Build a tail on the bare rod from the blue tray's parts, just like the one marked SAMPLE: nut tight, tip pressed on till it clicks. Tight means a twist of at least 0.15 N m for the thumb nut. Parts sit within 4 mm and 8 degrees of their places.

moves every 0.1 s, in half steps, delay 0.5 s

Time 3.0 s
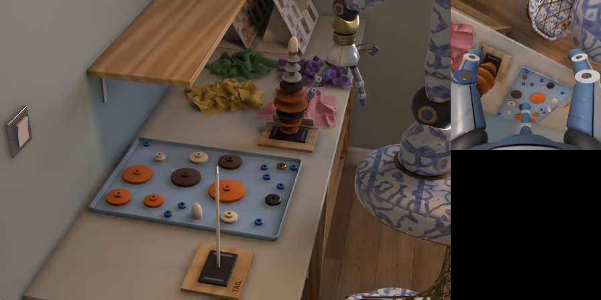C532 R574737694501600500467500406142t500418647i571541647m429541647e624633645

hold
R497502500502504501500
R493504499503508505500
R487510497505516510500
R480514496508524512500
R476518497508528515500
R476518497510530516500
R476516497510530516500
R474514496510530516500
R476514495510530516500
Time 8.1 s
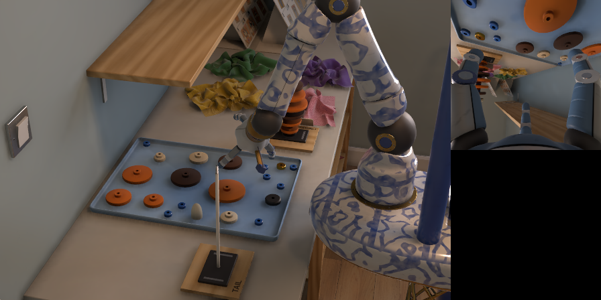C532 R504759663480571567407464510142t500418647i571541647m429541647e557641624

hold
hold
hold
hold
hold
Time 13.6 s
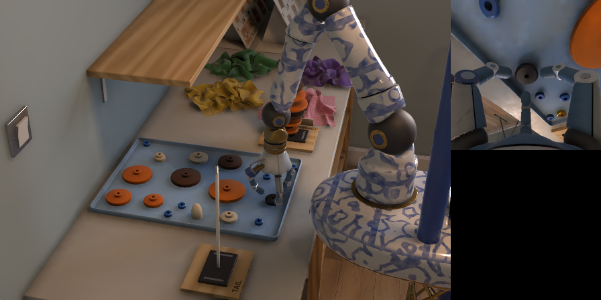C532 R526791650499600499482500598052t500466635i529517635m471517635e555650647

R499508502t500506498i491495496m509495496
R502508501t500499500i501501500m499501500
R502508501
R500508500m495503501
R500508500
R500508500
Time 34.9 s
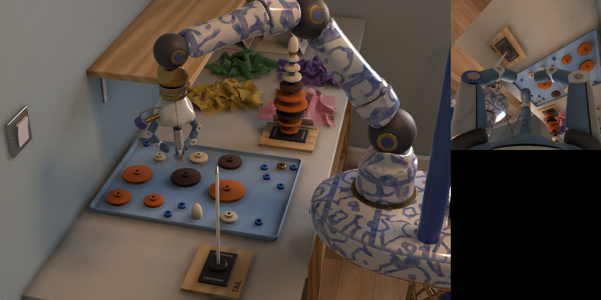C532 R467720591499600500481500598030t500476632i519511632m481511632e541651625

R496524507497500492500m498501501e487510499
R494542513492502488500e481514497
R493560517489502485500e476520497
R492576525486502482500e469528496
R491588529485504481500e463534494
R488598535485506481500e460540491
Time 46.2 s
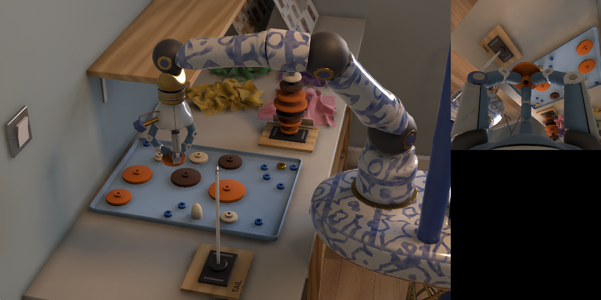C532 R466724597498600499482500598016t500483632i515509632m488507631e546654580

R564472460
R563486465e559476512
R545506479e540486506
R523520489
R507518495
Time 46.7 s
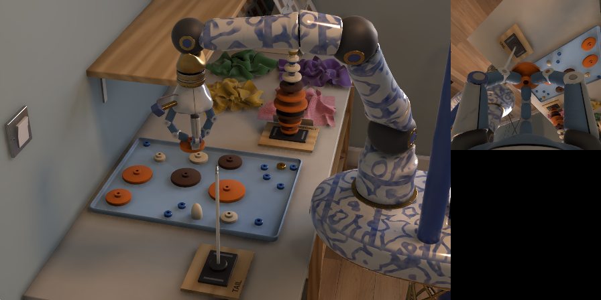C532 R478709586498600499482500598016t500483632i515509632m488508631e559646580

hold
hold
hold
R502502501
R502506501
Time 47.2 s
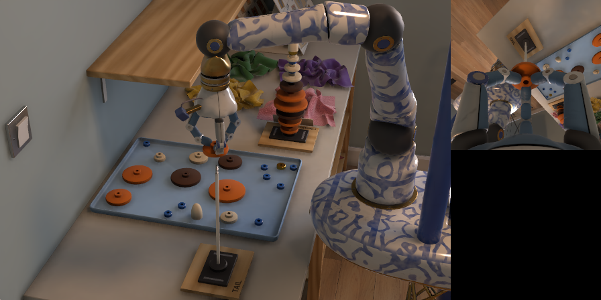C532 R489709579499600499482500598016t500483632i515509632m488508631e571640583

R502510501
R500512500
R501512498
R500510500
R500510500
R500512500
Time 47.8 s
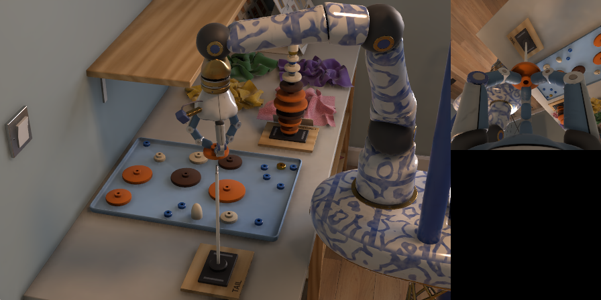C532 R490710579499600499482501598016t500483632i515509632m488508631e571640583

R502512501
R502512501
R500510500
R500510500
R500512500
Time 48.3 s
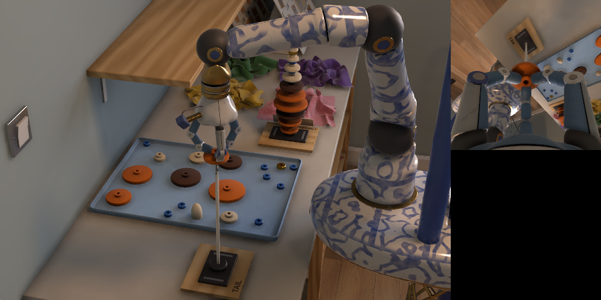C532 R490713579499600499482501598016t500483632i515509632m488508631e571641582

R500512500
R500512500
R499510502
R500510500
R500512500
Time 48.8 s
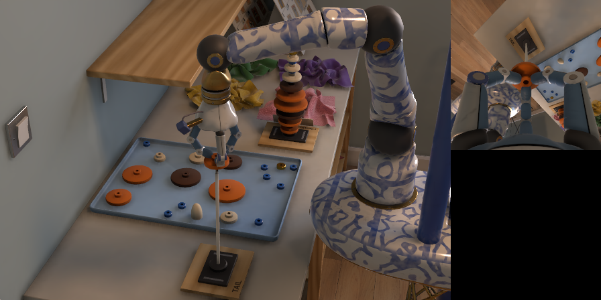C532 R490716579499600499482501598016t500483632i515509632m488508631e571641582

R502512501
R500512500
R500510500
R500510500
R500512500
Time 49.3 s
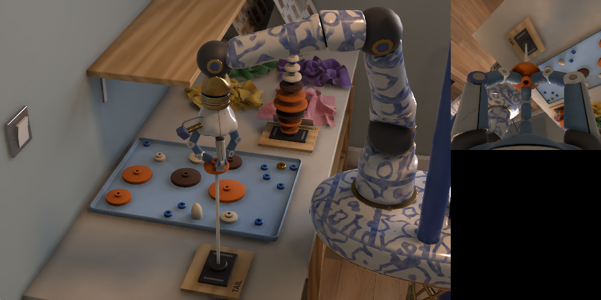C532 R490719579499600499482501598016t500483632i514509632m488508631e571641581

R500512500
R500500500
hold
hold
hold
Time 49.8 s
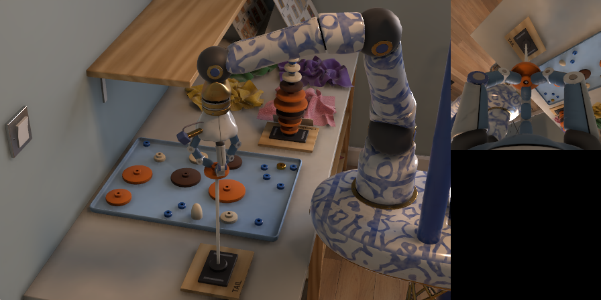C532 R490722579499600499482501598016t500483632i515509632m488508631e570642580

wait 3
R498500499
hold
R500502500
hold
R502502501
hold
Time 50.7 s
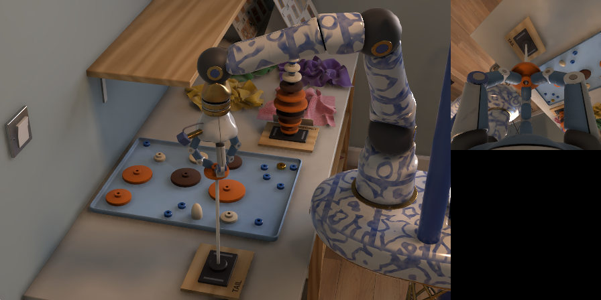C532 R490723579499600499482501598016t500483631i515509631m488508631e570642580

R503500503
R502502501
hold
R498500499
hold
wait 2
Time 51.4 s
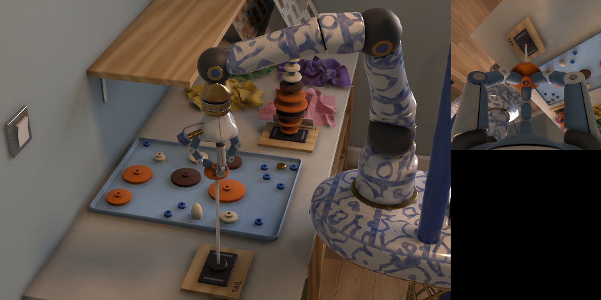C532 R490723580499600499482501598016t500483631i515509632m488508631e570641581

R500502500
R500504500
R500504500
R500506500
R500508500
R498510499
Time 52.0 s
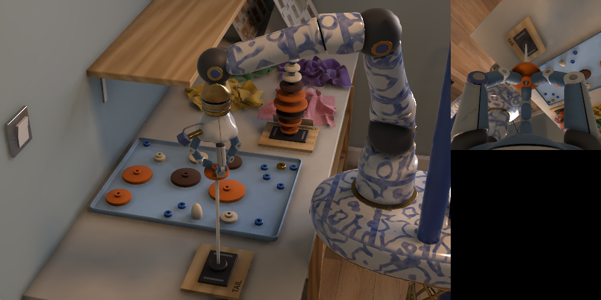C532 R490723579499600499482501598016t500483631i514510632m488508631e570642580

R500510500
R500512500
R500512500
R500512500
R500512500
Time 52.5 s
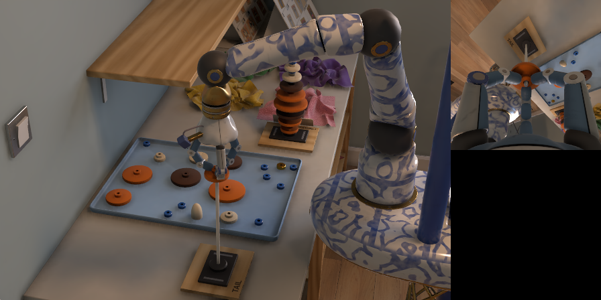C532 R490725580499600499482501598016t500483631i514510632m488508631e570642580

R498512499
R498512499
R500512500
R500512500
R500512500
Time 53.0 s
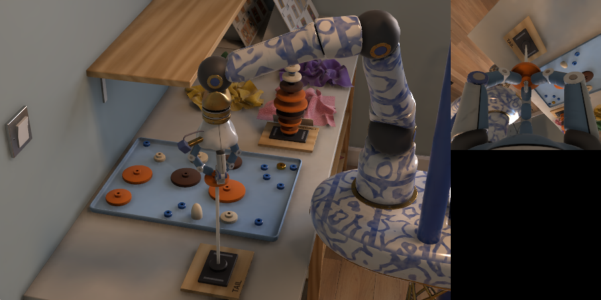C532 R490728580499600499482501598016t500483631i514510632m488508631e569642579

R500510500
R500510500
R500512500
R500512500
R500512500
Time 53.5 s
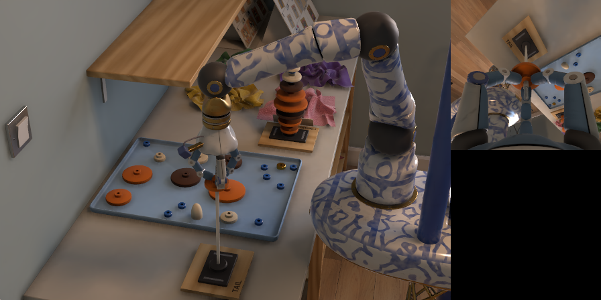C532 R490731580499600499482501598016t500483631i514510632m488508631e568643579

R500512500
R500512500
R500510500
R500510500
R500512500
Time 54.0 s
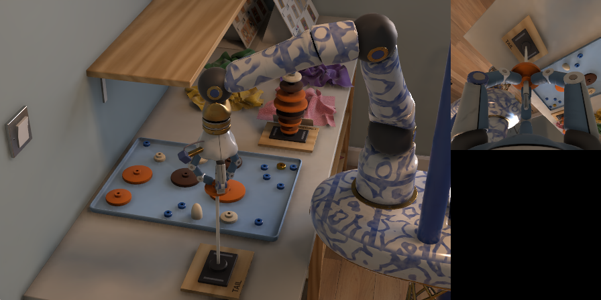C532 R490734580499600499482501598016t500483631i514510632m488508631e568644578

hold
hold
R500500500
hold
Rt500503498i495496497
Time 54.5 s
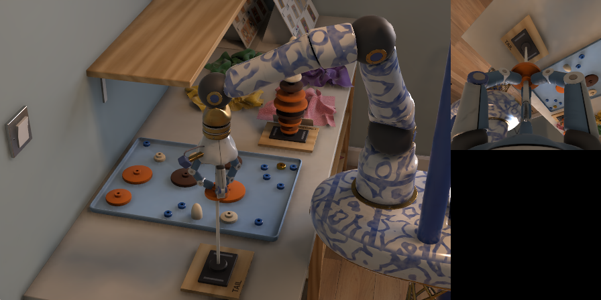C532 R490737580499600499482501598016t500483631i514510632m488508631e567644577

Rt500502500i498498499m502498499
Rt500499500i501500500m499500500
Ri501501500m499501500
Rt500498500i502501500m498501500
Rt500498500i502501500m498501500
Rt500497500i503501500m497501500
Ri502501500m496502500
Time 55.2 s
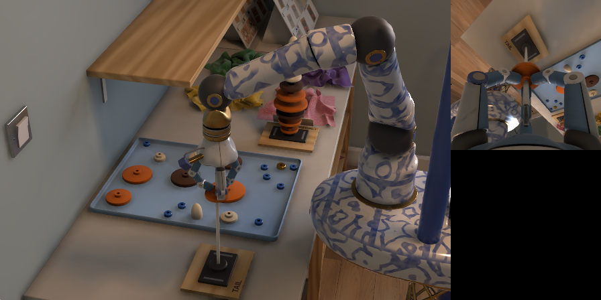C532 R490738580499600499482501598017t500483632i515510632m488508632e567644577

Ri501500500
Ri501500500
Rt500499501m498501501
Rm499500501
hold
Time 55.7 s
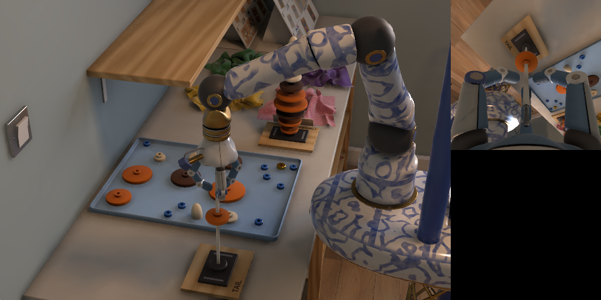C532 R490738579499600499482501598024t500480632i518511632m485510632e567644577

hold
R498484499
R497466497
R500446500i500499501
R503432503
R503422500
R500426497
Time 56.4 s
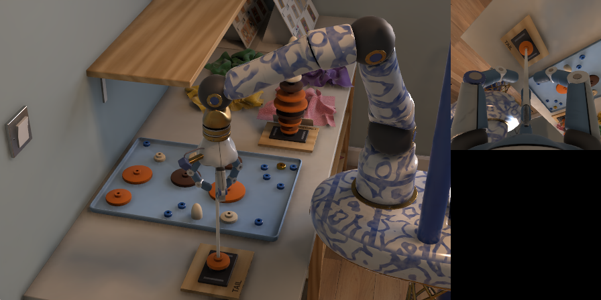C532 R490738579499600499482501598028t500478633i519512632m481511633e567644577

R497444497
R498462499
R500480500
hold
hold
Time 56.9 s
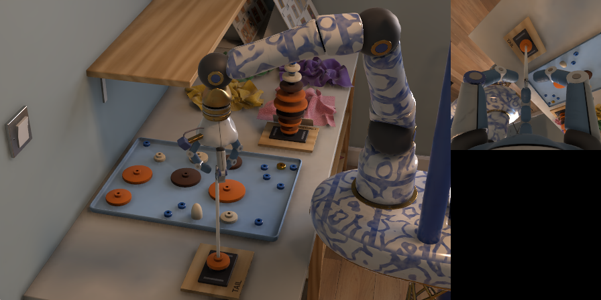C532 R490723579499600499482501598028t500478633i519511633m481511633e570641581

hold
R488502511
R476506524500498500500
R462516541
R454524553
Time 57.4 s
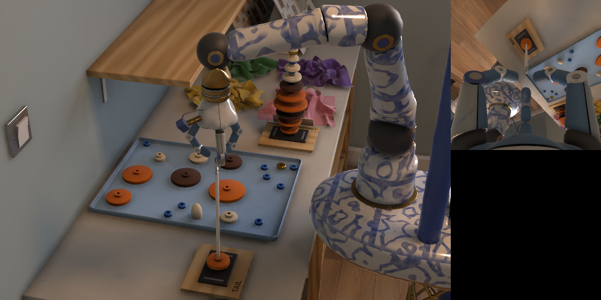C532 R490715579499600499482501598028t500478633i519511633m481511633e571640583

R454538555500504500500e448526486
R461552551500506500500
R468562546502508501500
R470568546502510501500
R476572546500510503500
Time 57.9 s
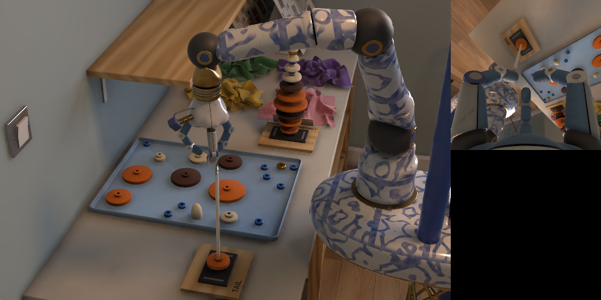C532 R484717585499600499481501598028t500478633i519511633m481511633e566642582

R480572544499510502500
R483570544499510502500
R483570544502508501500
R477572544502508501500
R475574544500510503500
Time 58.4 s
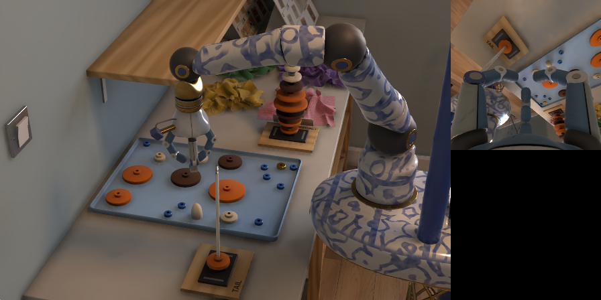C532 R474732598500600500488500599028t500478633i519511633m481511633e553649580

R473574546499510502500e448544508
R476572546500508500500
R482568548502508501500
R486564552500508503500
R491560559
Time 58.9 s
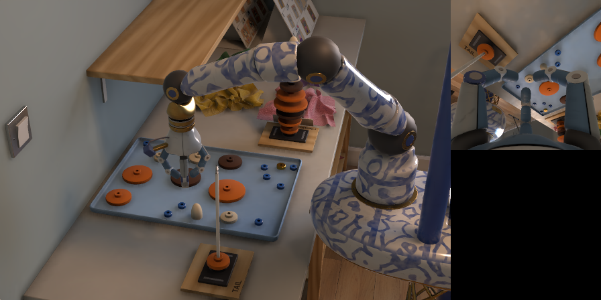C532 R468753611500600500497500600028t500478633i519511633m481511633e539659582

R491556564
R496554565
R497554567
R503556566
R507558565
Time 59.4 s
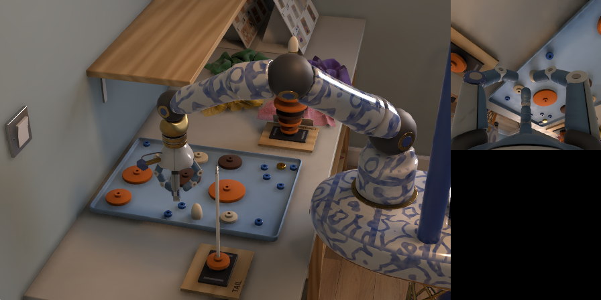C532 R464770622500600499504501600028t500478633i519511633m481511633e529668585

R509548548
R506536529
R502520513
hold
hold
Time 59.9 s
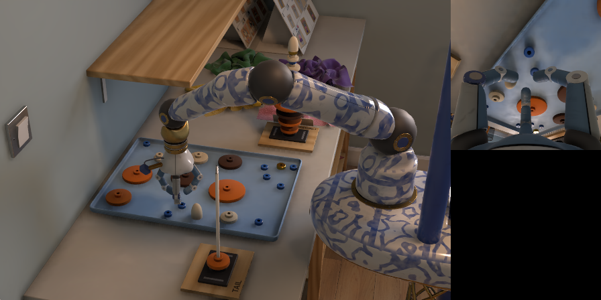C532 R463785639500600499504501600028t500478633i519511633m481511633e520677595

hold
hold
R500500500
R501504498
R500506497
R501508496e497510492
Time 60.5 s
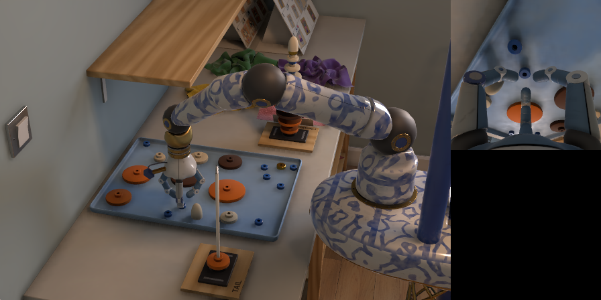C532 R464791645499600499504501600028t500478633i519511633m481511633e517681601

R500510494
R500512497
R501510498
R503510500
R501508498
R500508500
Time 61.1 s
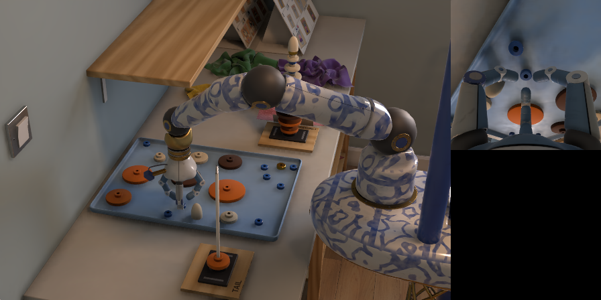C532 R464793644499600500504500600028t500478633i519511633m481511633e516682599

R499508502
R500508500
R500506500
R500506500
R500506500
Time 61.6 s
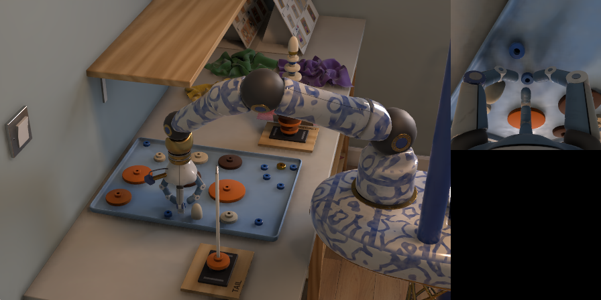C532 R465795644499600499504501600028t500478633i519511633m481511633e516683599

R500508500
R500500500
Ri501501500
hold
hold
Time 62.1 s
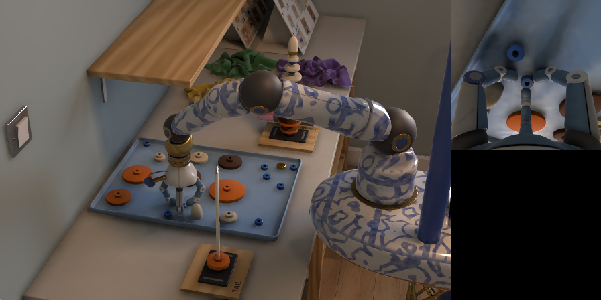C532 R464797644499600500503500600027t500478633i519511633m481511633e515685600

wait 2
Rt500502500i498499500m502499500
R502500501t500505500i496497500m504498500
hold
Rt500504500i496498500m504497500
Rt500504500i496498500m504497500
Rt500499500i499500500m501499500
R500502500t500501498i497498497m503498497
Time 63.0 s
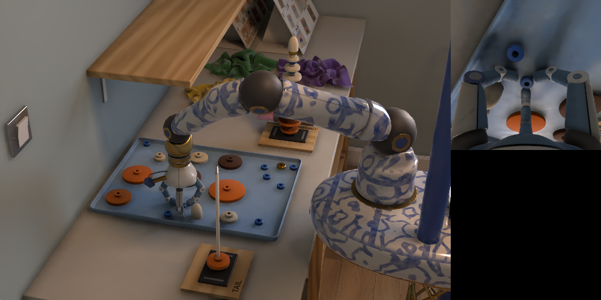C532 R464797644499600500504501600028t500478633i519511632m482511633e515685600

Rt500503496i494497495m506497495
Rt500505496i493496495m507496495
Rt500504498i494497497
Rm506497497
hold
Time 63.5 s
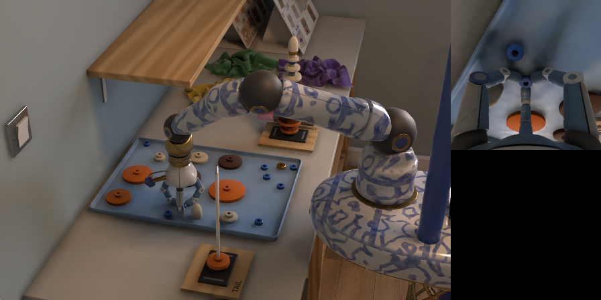C532 R464797644499600500504501600018t500483633i515509633m485508633e515685600

hold
R500494500
R501488498
R500482497
R498480496
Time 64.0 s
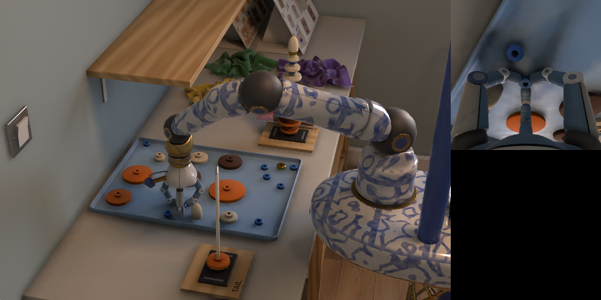C532 R464798644499600500504501600017t500483632i514508632m486508632e515685600

R497476495
R497474492
R497482495
hold
hold
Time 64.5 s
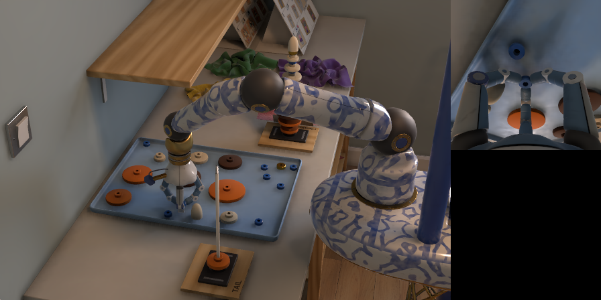C532 R464795644499600500504501600017t500483632i514508632m486508632e516684600

hold
R501486490t500505498i494495496m507496496
R500470479t500506496i492494494m508495494
R501448466m509494494
R501432456i491495494
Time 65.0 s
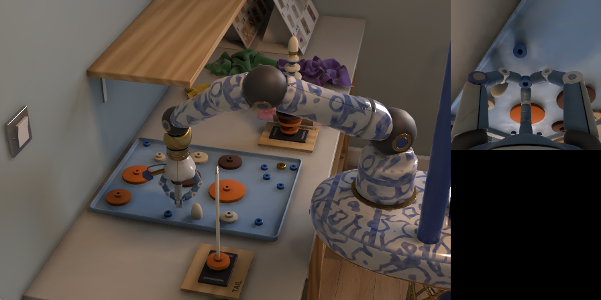C532 R464791643499600500504500600017t500483632i514508632m486508632e517681599

R504422450500502500500
R506422447
R507424450501498498500e539462465
R505424451501494498500e538466469
R511426451500494497500e541464475
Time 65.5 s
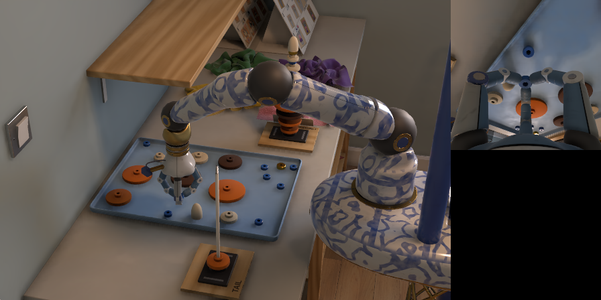C532 R464783637499600500504501600016t500483631i515507631m487508632e519677596

R515426449498492499500e543462479
R517430451498492499500
R515432455498492499500
R515432455500492500500
R514430451501492498500
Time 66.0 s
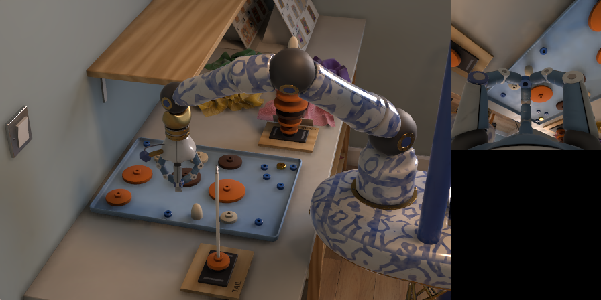C532 R465763624498600500502500600016t500483631i514507631m487508632e530666587

R515426449500492497500
R515424449498492499500
R515424452500492500500
R514426454501492498500
R514428454500492497500
